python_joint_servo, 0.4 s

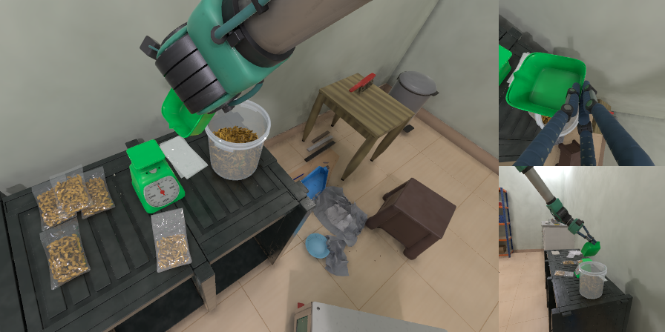R joints -64 6 80 52 90 -35 17, 552 685 949, 76 24 -60, 47 44 77, 8. Torso joints 180. Camera 81 534 1299, 59 2 -81, 17 -98 10
arm.servo_j([-1.120, 0.106, 1.401, 0.900, 1.563, -0.619, 0.295])
arm.gripper.move(0.008)
torso.move(0.180)

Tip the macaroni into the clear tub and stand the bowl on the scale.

arm.servo_j([-1.048, 0.166, 1.373, 0.858, 1.706, -0.234, 0.419])
arm.gripper.move(0.000)
